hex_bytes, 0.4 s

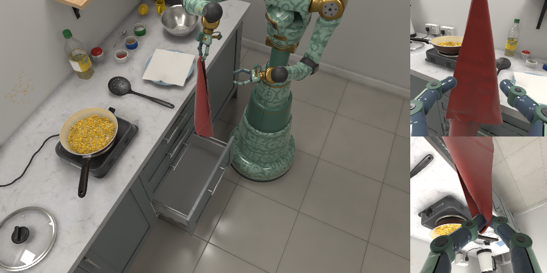R -44 902 929, -27 91 -30, 56 -11 -82, 0, tips 0 1 96, 0 8 99. L 87 1008 924, -100 9 4, 4 -1 100, 36, tips 0 23 96, 0 -23 97. Camera 2193, -3 84 54, 100 3 0

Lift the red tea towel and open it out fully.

800800800800800800FFF800800800800800800800800800800800800911800800800800800800
